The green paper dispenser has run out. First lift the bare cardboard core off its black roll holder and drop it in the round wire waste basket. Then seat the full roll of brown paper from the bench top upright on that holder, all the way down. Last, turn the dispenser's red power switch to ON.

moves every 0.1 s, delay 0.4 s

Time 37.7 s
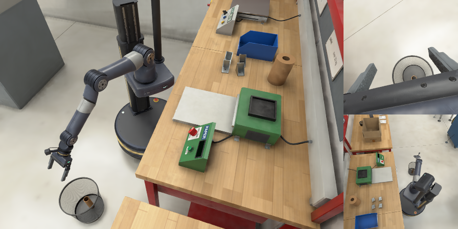C551 R346799388460574446420500560110e409701472

R500482501e500483500
R500482500e500483500
R500483500e500484499
R501487501e500487499
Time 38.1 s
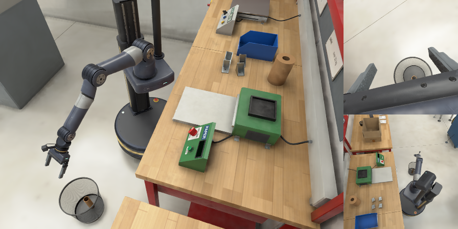C551 R346790388460574446420500560110e409692472

R501490501e500490500
R501494501
hold
hold
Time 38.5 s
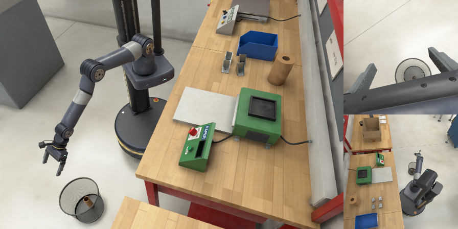C551 R346784388460574446420500560110e409687472

hold
hold
R504493500500499500500
R509486498500498500500
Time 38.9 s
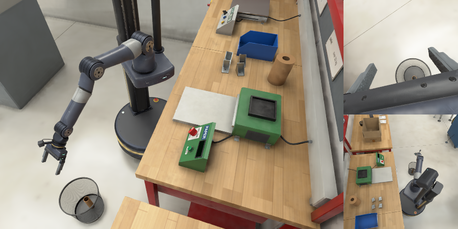C551 R346782388460574446420500560110e409684472

R515477498500498500500
R520471498501497500500
R526465498501496500500
R530461498501495500500
R533457498501495499500
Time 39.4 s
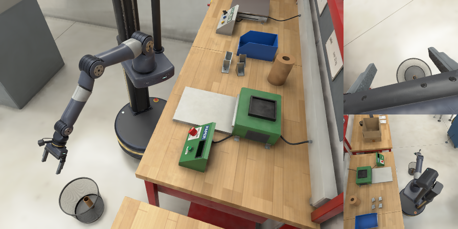C551 R349778387461574445419500559110e410682472

R534457498501495499500
R535459499501495500500
R537460499501495500500
R537460500501495499500
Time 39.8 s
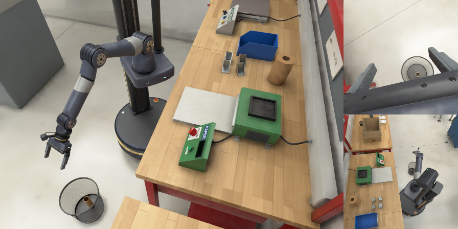C551 R360763386464574444415500553110e415666473

R537461501501495499500
R538462502501494499500
R540464503502494499500
R541465504502495499500
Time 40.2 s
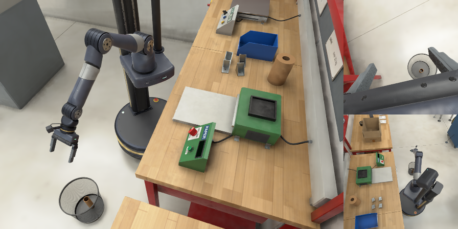C551 R376745385469575442412499547110e425649476

R543466504501495500500
R543469505501494500500
R544470505501493499500
R544471505501492499500
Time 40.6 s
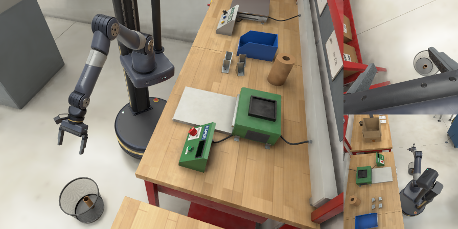C551 R395727386475577441408500539110e437633484

R545470505501491500500
R546471506501490500500
R546471506501491500500
R545473507501492500500
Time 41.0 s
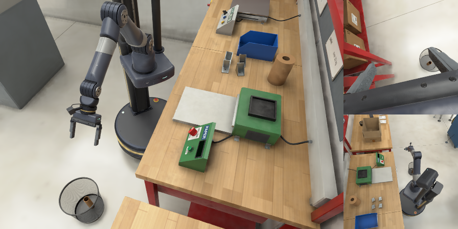C551 R412716388480578440405499531110e444626490

R546473507501491500500
R546474507501491499500
R546475507501491499500
R546476509501491500500
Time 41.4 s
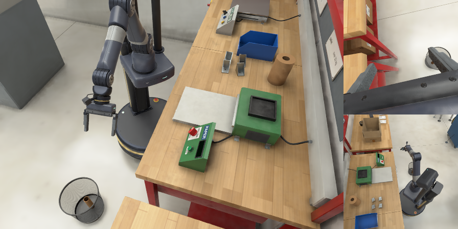C551 R434702390489579439401499516110e455617500

R547478511501492500500
R548479512501492499500
R549480512500491499500
R549480513500491500500
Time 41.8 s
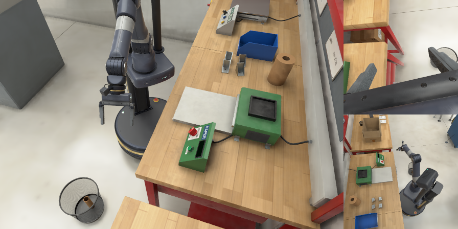C551 R452692393496579439400499504110e459614505

R549482515501491500500
R550484518501491499500
R549488520501490499500
R548490522501490500500
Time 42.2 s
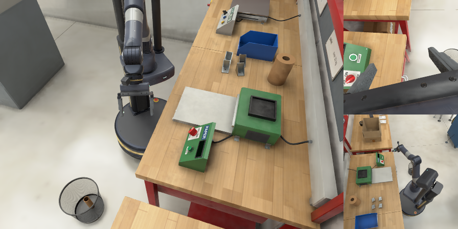C551 R473683397504580440400499492110e465611512

R547491522501490500500
R547492524500489499500
R546493526500488499500
R546493527500488499500
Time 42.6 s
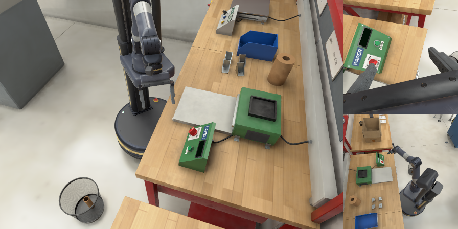C551 R495677405513581442403499478110e469609518

R545493527500488499500
R544495529500488499500
R542496531500489499500
R542496532500489500500
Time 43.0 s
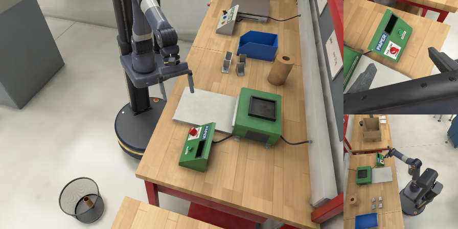C551 R519673417523581445408499460110e472607525

R543496531500488500500
R544497531500488499500
R542498532500489499500
R542497535500489499500
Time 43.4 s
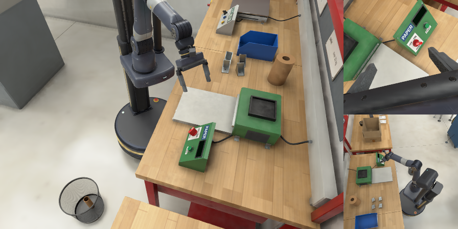C551 R536672428532580449415500447110e473607528

R541497536500489499500
R539498536500489499500
R539498536500489499500
R539497537500488499500
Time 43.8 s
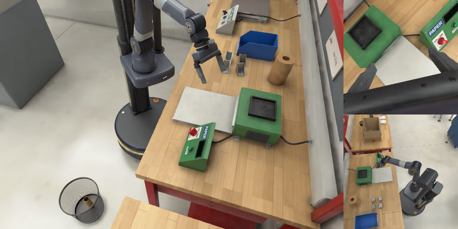C551 R555671442540580455426499433110e476607530

R538497536500489500500
R538498537500489500500
R537499536500490499500
R531499533500491499500
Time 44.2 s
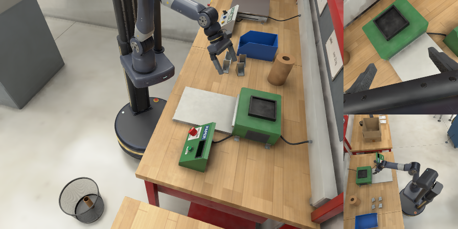C551 R573670458547579462438500422110e479607531

R525499529500492499500
R517499521500494499500
R510499514500496499500
R504499507
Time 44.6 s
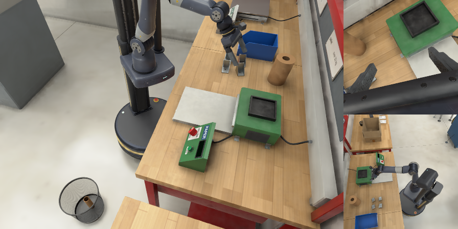C551 R590669473553579469450499413110e485608532

hold
R499500500
hold
hold
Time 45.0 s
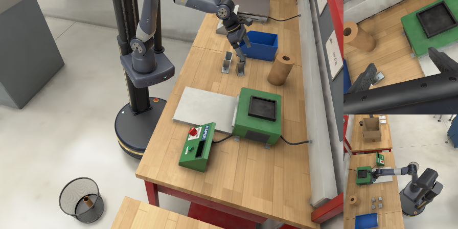C551 R597669482555579473457499410110e489609533

hold
R498499500
R497499499
hold
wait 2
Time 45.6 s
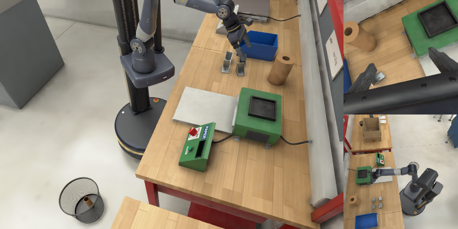C551 R597670482556579473457500410110e489609533

R503500505
R508501510500499499500
R513503515499498498500
R517504519499498498500
R524507525499498497500
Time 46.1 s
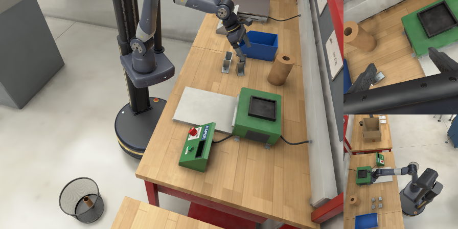C551 R597670482556579474457500410110e489609533

R529509527499497496500
R531511527499496496500
R530512527499496495500
R531513527499496494500
